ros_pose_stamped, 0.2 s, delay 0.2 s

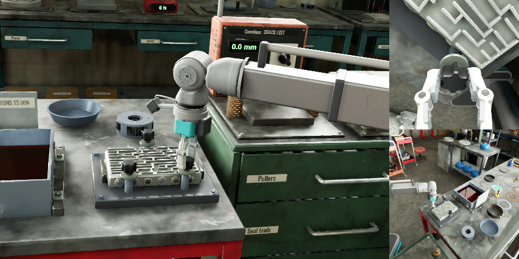R 232 -758 69, 0 0 -100, -100 -4 0, 29. Camera 1067 -254 549, -79 -47 -39, -53 84 8
pose: {position: {x: 0.2324, y: -0.7580, z: 0.0690}, orientation: {x: 0.723, y: -0.691, z: 0.002, w: 0.001}}
gripper: {position: 0.0295}

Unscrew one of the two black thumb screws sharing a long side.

pose: {position: {x: 0.2325, y: -0.7575, z: 0.0671}, orientation: {x: 0.722, y: -0.692, z: 0.001, w: 0.000}}
gripper: {position: 0.0197}
